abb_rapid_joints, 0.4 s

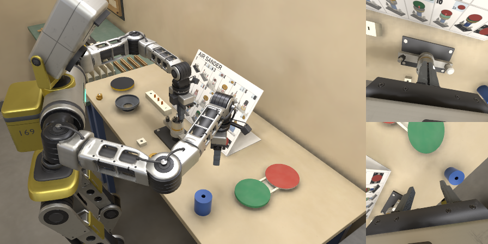R joints 84 34 -75 82 84 -101 67, 516 -182 162, 0 0 -100, -35 -94 0, 64. L joints 91 31 -93 96 91 -87 85, 456 106 121, 0 0 -100, 35 -94 0, 2. Torso joints 436. Base. Camera 220 -947 934, 18 77 -62, 97 -22 0
T_ROB_R: MoveAbsJ [84.3,34.3,-75.1,81.9,83.5,-100.8,66.6], vmax, fine, tool0;
T_ROB_R: g_MoveTo 64.4;
T_ROB_L: MoveAbsJ [90.9,30.8,-93.0,95.7,90.6,-87.5,85.2], vmax, fine, tool0;
T_ROB_L: g_MoveTo 2.0;
Set_torso [435.8];
Set_base [0.0,0.0,0.0];

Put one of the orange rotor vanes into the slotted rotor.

T_ROB_L: MoveAbsJ [90.8,31.2,-92.8,96.0,90.7,-87.1,85.1], vmax, fine, tool0;
T_ROB_L: g_MoveTo 13.0;
Set_base [-0.2,0.0,0.0];
